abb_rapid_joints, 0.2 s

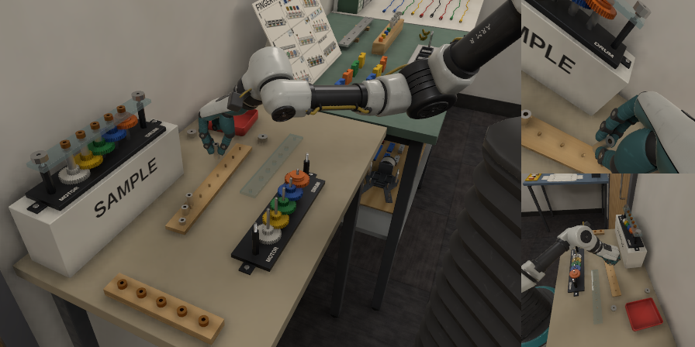R joints 5 34 95 7 -69 49, 468 -491 91, 7 -1 -100, 73 -68 6, 4, tips 15 36 124, 24 55 125, 6 56 125, -10 42 56, -22 42 51. Torso joints 407. Base. Camera 605 302 608, -23 -77 -59, -96 28 0
MoveAbsJ [5.3,34.5,94.8,6.7,-69.1,49.4], vmax, fine, tool0;
g_MoveTo 4.4;
Set_thumb [15.0,35.9,124.0];
Set_index [23.9,55.0,125.3];
Set_middle [5.9,55.6,124.6];
Set_ring [-10.3,41.9,56.5];
Set_little [-21.6,41.5,51.0];
Set_torso [407.4];
Set_base [0.0,0.0,0.0];

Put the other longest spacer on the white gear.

MoveAbsJ [3.5,35.8,101.5,9.0,-72.3,48.0], vmax, fine, tool0;
g_MoveTo 0.0;
Set_thumb [16.3,46.4,120.4];
Set_index [22.5,49.2,123.2];
Set_middle [5.9,50.3,122.1];
Set_ring [-10.6,42.1,56.3];
Set_little [-20.9,40.8,51.3];
Set_base [0.0,-0.1,0.0];
